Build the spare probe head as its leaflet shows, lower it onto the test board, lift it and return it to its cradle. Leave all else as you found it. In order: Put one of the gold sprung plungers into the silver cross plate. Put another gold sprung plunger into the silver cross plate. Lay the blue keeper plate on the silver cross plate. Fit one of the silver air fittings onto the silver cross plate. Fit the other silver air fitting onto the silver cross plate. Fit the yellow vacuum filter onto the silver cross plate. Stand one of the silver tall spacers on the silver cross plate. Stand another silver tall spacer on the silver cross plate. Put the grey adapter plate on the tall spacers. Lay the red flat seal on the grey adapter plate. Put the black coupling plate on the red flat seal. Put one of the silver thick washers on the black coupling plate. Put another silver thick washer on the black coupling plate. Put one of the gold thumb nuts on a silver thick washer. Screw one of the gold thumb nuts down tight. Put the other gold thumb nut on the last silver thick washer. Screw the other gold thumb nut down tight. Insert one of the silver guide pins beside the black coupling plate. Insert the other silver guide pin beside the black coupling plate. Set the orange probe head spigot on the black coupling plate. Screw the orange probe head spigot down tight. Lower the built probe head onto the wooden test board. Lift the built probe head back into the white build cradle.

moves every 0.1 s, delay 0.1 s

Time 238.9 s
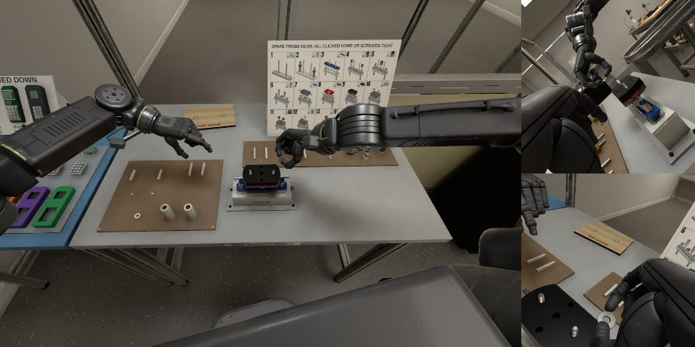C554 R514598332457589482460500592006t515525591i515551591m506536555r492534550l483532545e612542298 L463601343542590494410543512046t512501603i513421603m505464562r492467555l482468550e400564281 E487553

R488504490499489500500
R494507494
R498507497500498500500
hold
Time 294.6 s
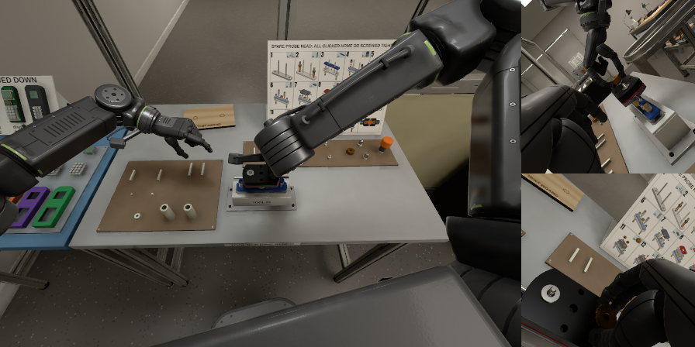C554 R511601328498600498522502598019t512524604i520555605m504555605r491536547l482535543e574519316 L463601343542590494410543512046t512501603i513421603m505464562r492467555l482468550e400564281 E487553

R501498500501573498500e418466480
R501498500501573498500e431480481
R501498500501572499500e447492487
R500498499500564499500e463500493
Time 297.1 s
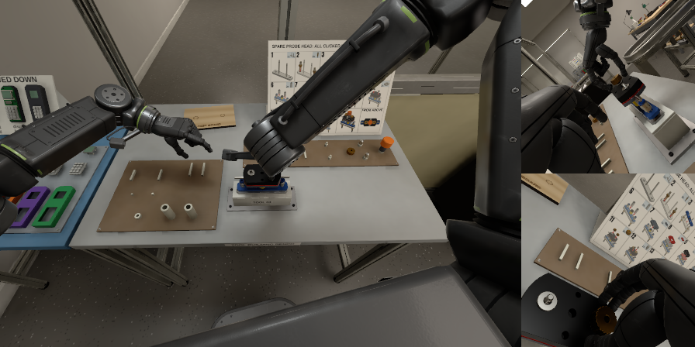C554 R511601329500600499514501599033t512517605i520562605m506562606r492534554l482534548e564505310 L463601343543590494411543512046t512501603i513421603m505464562r492467555l482468550e401564281 E487553

R503500500501430501500r500500501e596568490
R503500500501430501500e578562483
R503500500500432501500e556548482
R502499501500435502500
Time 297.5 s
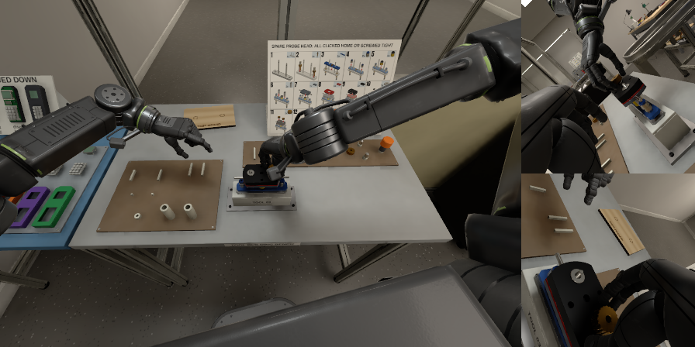C554 R511601328502600499439502579033t512517605i520562605m506562606r492534555l481534549e594525309 L463601342542590494410543512046t512501603i513421603m505464562r492467555l482468550e400564281 E487553

R500499502500438502500e518528495
R499498502500437503500e506532504
R499499501499434503500
R500499500498430502500
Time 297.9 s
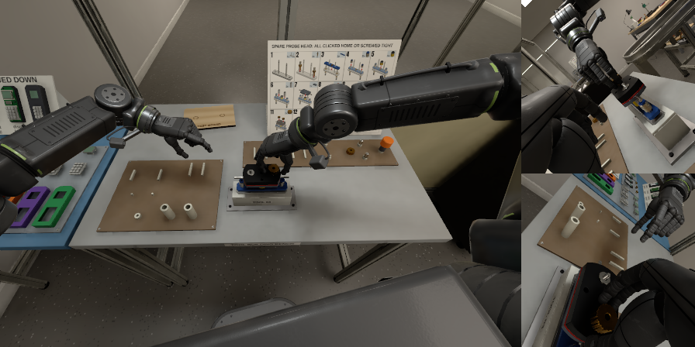C554 R512601329503600501402503520033t512517605i520562605m506562606r492534555l481534549e603535306 L463601343543590494410543512046t512501603i513421603m505464562r492467555l482468550e400564281 E487553

R499498499498428502500
R498498498498428502500e459513529
R497498497498428502500e449502530
R498499497498428501500e440484528
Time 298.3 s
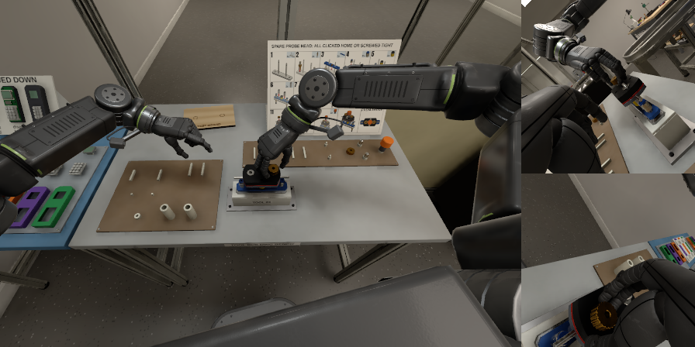C554 R512601329501600502417502445033t512517605i520562605m506562606r492534555l481534549e595544313 L463601342542590494410543512046t512501603i513421603m505464562r492467555l482468550e400564281 E487553

R498499497498428500500e427456522
R499498498498436499500e421438512
R499497499499448499500e422432501
R501497500500467499500e442450495
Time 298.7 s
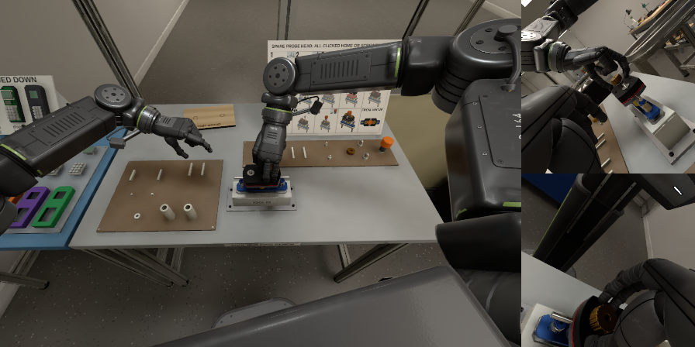C554 R511601328499600500489500401033t512517605i520562605m506562606r492534555l481534549e570528320 L463601342542590494410543512046t512501603i513421603m505464562r492467555l482468550e400564281 E487553

hold
hold
R502499500500498499500
hold
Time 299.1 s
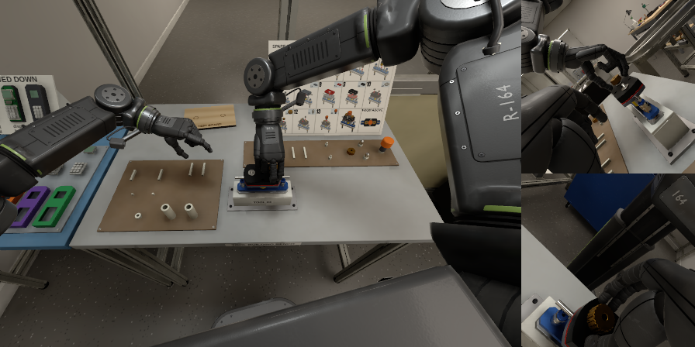C554 R512600328499600500510500400033t512517605i520562605m506562606r492534555l481534549e563521319 L463601342543590494411543512046t512501603i513421603m505464562r492467555l482468550e401564281 E487553

hold
hold
Rt500505500i500495500m500495500l501499501
R501499499500501500500t500506500m500494500
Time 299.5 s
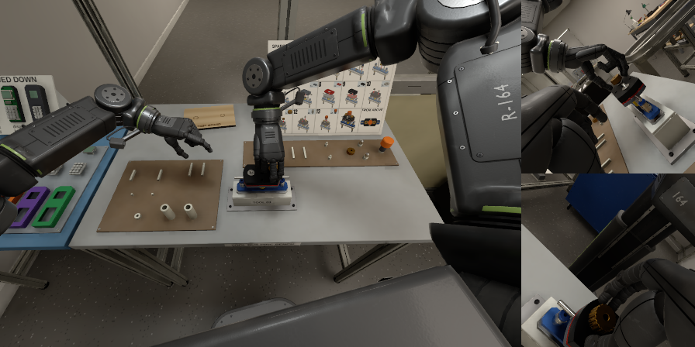C554 R512600328500600500511500401033t512517605i520562605m506562606r492534555l481534549e562521319 L463601342543590494411543512046t512501603i513421603m505464562r492467555l482468550e400564281 E487553

Ri500495500m500494500
R501500499500502500500t500505500i500495500m500494500
R500500499501504500500t501504499i500498500m500498499
R500500499501508500500t501510498i499496499m500495498r500500498l500500498e508505501
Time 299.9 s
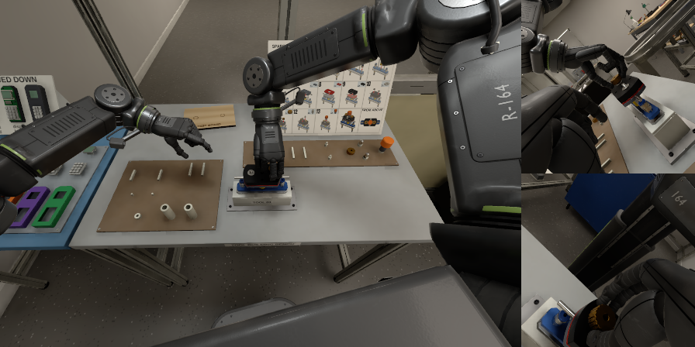C554 R512600328500600500510500400023t512522605i520557606m506557606r492534555l482533550e562521319 L463601342543590494411543512046t512501603i513421603m505464562r492467555l482468550e400564281 E487553

R501500499500515500500t502515496i499494498m499493497e517510502
R501500499500525501500t502514496r500500497l501500498e529517502
R501499499500541501500t502516495i499492498m499492497l501500498e548526499
R501500498500555500500t502516495i499491498m500492497r500500498e561533494
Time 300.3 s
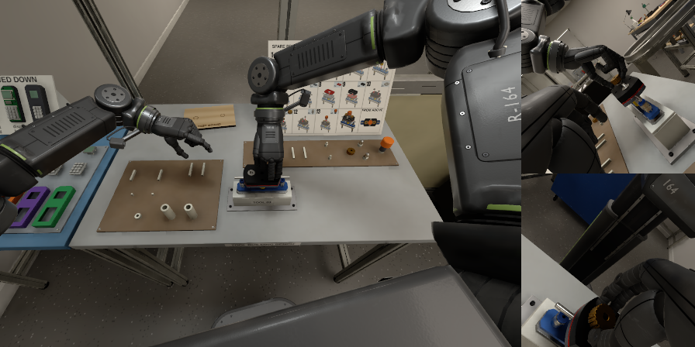C554 R512601329500600500495500400020t512523604i520556605m505555605r492534553l482533548e566523319 L463601342543590494411543512046t512501603i513421603m505464562r492467555l482468550e401564281 E487553

R501499498500566500500t502518494i499490497m500491497r500500498l500500498e569536487
R501499498500570501500t503520493i498489497m500491496r500500498l500500498e566529480
R501499499500572501500t504521493r500500498e559519475
R501499499500572501500m500490496r500500498l500500498
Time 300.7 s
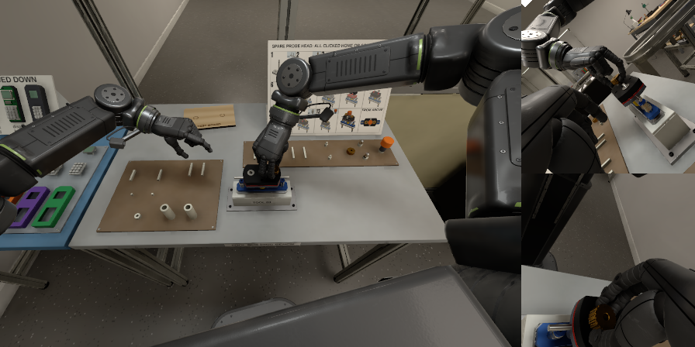C554 R512601328501600501435501424019t511524604i520555605m505554605r492534551l482533546e586533316 L463601342543590494411543512046t512501603i513421603m505464562r492467555l482468550e400564281 E487553

R501499499500569501500r500500498e534493475
R500499499500565501500
R500499498501560502500e508473484
R500499497500555502500e505484490
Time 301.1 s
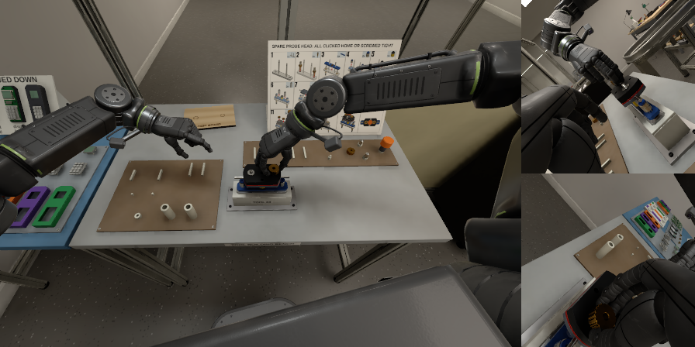C554 R512601329502600500400502491019t512524604i520556605m505554605r492534549l482533544e599531308 L463601343543590494411543512046t512501603i513421603m505464562r492467555l482468550e400564281 E487553

R499499497500552502500t503519494m499491497r500501499l500501499e505508498
R499500498500556501500
R499499499501563500500
R499499500502570500500t504518494i499491497m500492497r500501499l500501500
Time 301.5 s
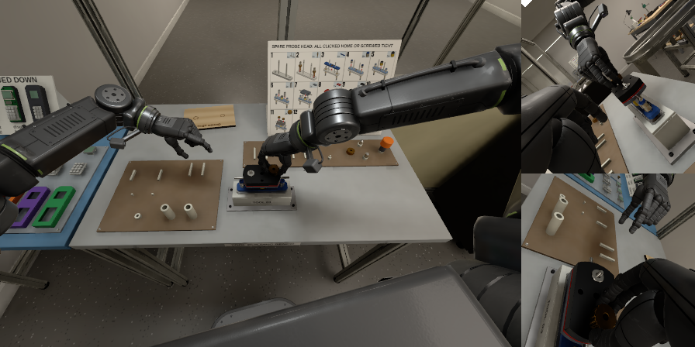C554 R512601328501600498413502550019t511524604i520555605m505554605r492534548l482534543e601530306 L463602343543590494411543512046t512501603i513421603m505464562r492467555l482468550e400564281 E487553

R499499500502572501500t503517494e449489528
R498499499502573500500l500501500e429468528
R498499499502572499500r499501500e411448519
R499499499502572498500t504520493i498490497m500491497e401440506
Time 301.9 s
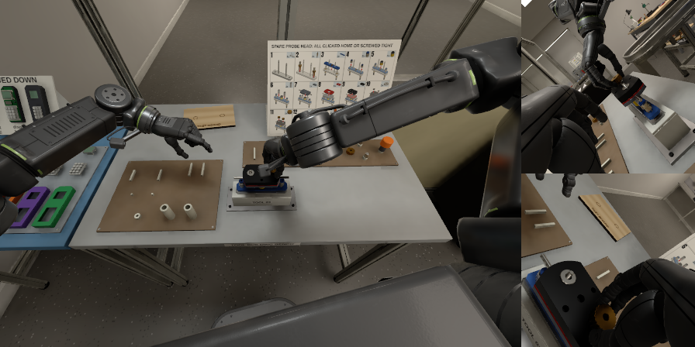C554 R512601328499600498473502596019t511523604i520555605m505554605r492535547l482535543e589529313 L463601343542590494410543512046t512501603i513421603m505464562r492467555l482468550e400564281 E487553

R500498499502572497500t505521493e400440492
R501498500502573497500e404448482
R501498500501573498500m500490496e415462478
R501498500501573498500e431478481
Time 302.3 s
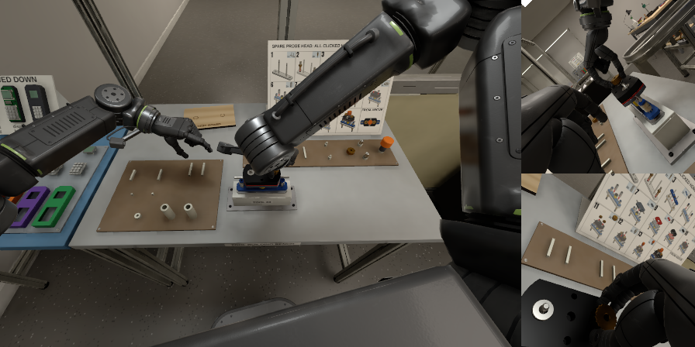C554 R512601328499600499550502587019t511523604i520555605m505555605r491536547l481535543e559510314 L463601343543590494411543512046t512501603i513421603m505464562r492467555l482468550e401564281 E487553

R500498500501572499500e448492487
R500498500500564499500e461499491
R500498499500553500500e473502495
R500498499500535500500
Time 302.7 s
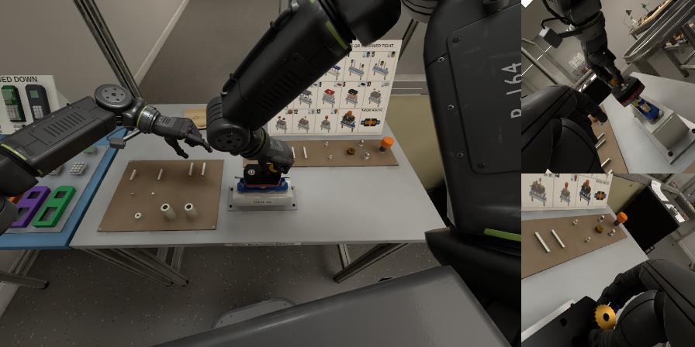C554 R512601329500600500597500526019t511523604i520555605m506555605r491536547l481535543e541505309 L463601343543590494411543512046t512501603i513421603m505464562r492467555l482468550e401564281 E487553

R500498499500519500500
Rt505519494i499491498m499492497r500501499
R501499499t505514496i499493498m499493498
hold
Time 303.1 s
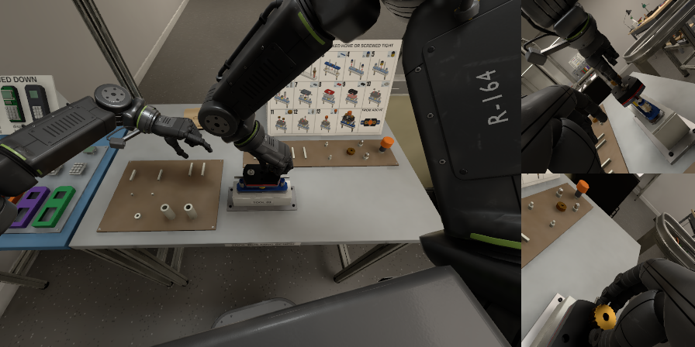C554 R512601328500600500600500495019t511524604i520555605m506555605r491536547l481535543e537505308 L463601342543590494411543512046t512501603i513421603m505464562r492467555l482468550e400564281 E487553

Rt504515496i498492498
R501499499t504517495i498491497m500492497
Rt504519494
Rt504518494
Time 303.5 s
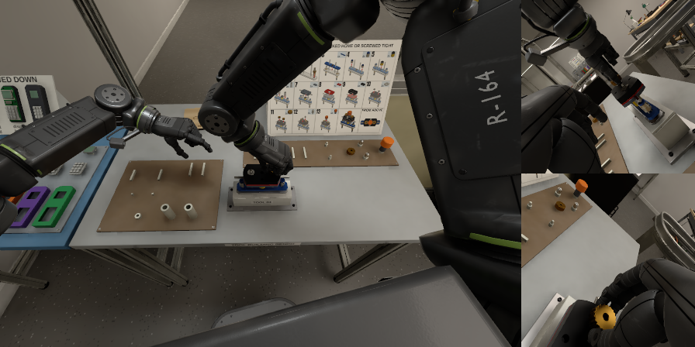C554 R512601329500600500600500495019t512523604i520555605m505555606r491537547l481535543e537505308 L463601342543590494411543512046t512501603i513421603m505464562r492467555l482468550e401564281 E487553

R502498499
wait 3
R501499499500498500500t502511497i499494499m500495498
R501499499500493500500t500502500i500499500m500499500
R501499499500483500500t500499500i500501500m500501500
R501499499500472500500t500499500i500501500m500502500
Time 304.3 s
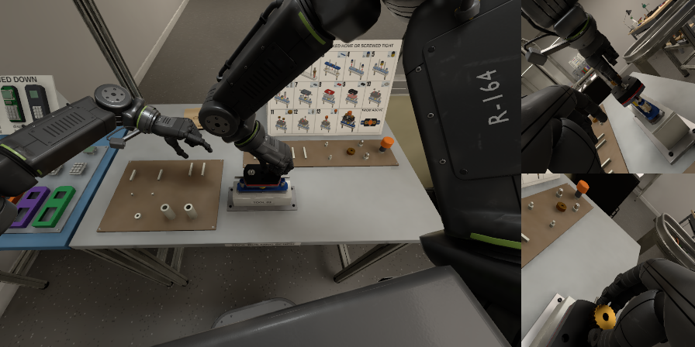C554 R512601329500600500600500497020t512523604i520556606m505555606r491537547l481535543e537505308 L463601342543590494411543512046t512501603i513421603m505464562r492467555l482468550e401564281 E487553

R501500499500456500500t500498500i500502500m500502500e502487490
R501500499500443500500t500498500i500503500m500503500e513487492
R501500498500434500500t500495500i500505500m500506500r500499502l500499502e531494501
R501499498500430500500r500499503e552506513
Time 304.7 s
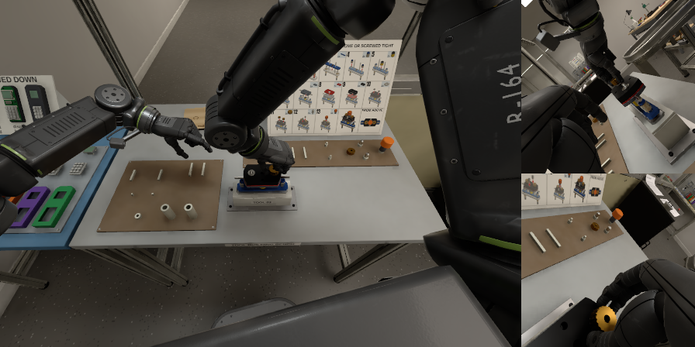C554 R512601329500600500593500538025t512520605i520558606m505558606r491537547l481535543e538501305 L463601342543590494411543512046t512501603i513421603m505464562r492467555l482468550e401564281 E487553

R501499499500429501500t501497500r500498506l501498505e560509514
R501499499500429501500r500499503l500499502e570515514
R500499498500429501500m500500499l501498503e582526512
R500500497501429501500r500500502l501499502e597544510
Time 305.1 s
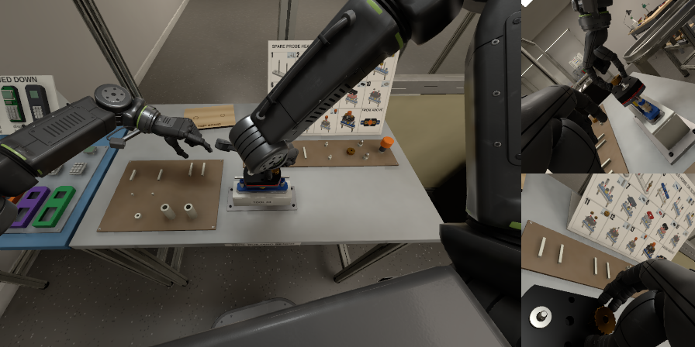C554 R512601329500600499529501596033t513516605i520562606m505563606r491535552l482533547e562505310 L463602343543590494411543512046t512501603i513421603m505464562r492467555l482468550e400564281 E487553

R501500498501429501500e604560503
R502500499501429501500e600566493
R503500500501429501500r500500502l500500501e585564485
R503500501500429501500e563548482
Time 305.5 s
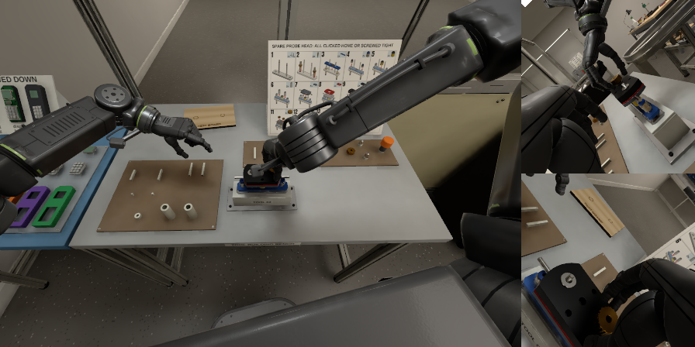C554 R511600328501600499452502588033t513516605i520562606m505562605r491534553l482532549e592523309 L463601343543590494410543512046t512501603i513421603m505464562r492467555l482468550e400564281 E487553

R502499501500433502500
R501499502500439502500l500501501e519520493
R499498502500442503500r500499501e511528501
R499498502500440503500
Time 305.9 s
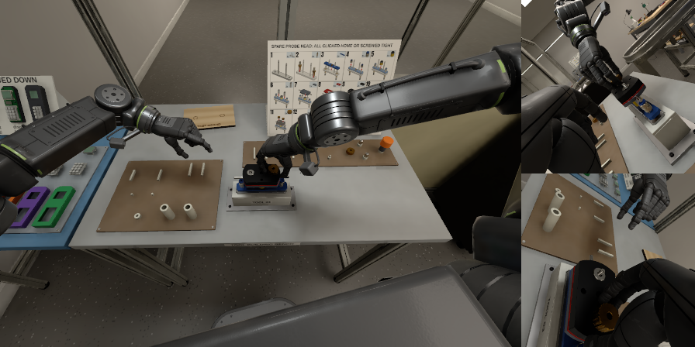C554 R512601328503600499408503540034t513516605i520562606m505562605r491534555l482532550e601529306 L463601343542590494410543512046t512501603i513421603m505464562r492467555l482468550e400564281 E487553

R499499501499435502500
R499499499498431502500
R499499498498429502500e464519528
R498498497498428502500
